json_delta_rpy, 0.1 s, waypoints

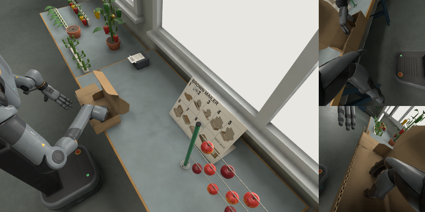R 419 -79 820, 1 0 -100, 31 95 1, 49, tips 17 14 124, 26 79 125, 6 80 124, -16 80 121. L 193 184 837, -16 17 -97, -66 71 23, 96, tips 17 13 122, 33 -143 96, 6 -153 102, -22 -144 97. Base. Camera 324 -862 1895, 34 50 -80, 84 -54 2

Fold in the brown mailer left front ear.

{"right": {"position": {"x": -1.0, "y": -1.1, "z": -10.5}, "rotation": {"roll": 0.6, "pitch": -0.2, "yaw": 0.3}, "grip": 0.35, "thumb": {"thumb_x": 0.0, "thumb_y": 4.8, "thumb_z": 0.2}, "index": {"index_x": 0.0, "index_y": 1.0, "index_z": -0.7}, "middle": {"middle_x": 0.0, "middle_y": 0.7, "middle_z": -0.2}, "ring": {"ring_x": -0.2, "ring_y": -0.1, "ring_z": 0.0}}, "left": {"position": {"x": 33.6, "y": 8.1, "z": -4.0}, "rotation": {"roll": -0.2, "pitch": 0.1, "yaw": -0.1}, "thumb": {"thumb_x": 0.1, "thumb_y": 0.1, "thumb_z": 0.1}, "index": {"index_x": 0.4, "index_y": -0.2, "index_z": 0.1}, "middle": {"middle_x": 0.0, "middle_y": -0.3, "middle_z": -0.7}, "ring": {"ring_x": -0.5, "ring_y": -0.3, "ring_z": -0.3}}}
